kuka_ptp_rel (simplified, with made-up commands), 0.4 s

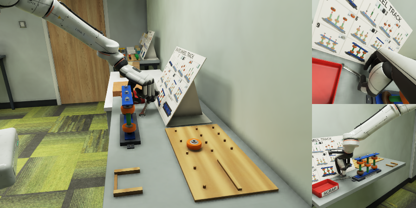R joints -18 27 98 -65 50 78, 711 100 833, 3 -4 -100, 79 -61 5, 10, tips 24 44 154, 25 89 156, 9 62 105, -14 57 94, -30 56 84. Torso joints 406. Base. Camera 313 -785 1192, 43 83 -35, 88 -47 -2

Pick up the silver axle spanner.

PTP_REL {A1 0.25, A2 1.39, A3 2.41, A4 -2.23, A5 -3.78, A6 4.23}
GRIP(9.9)
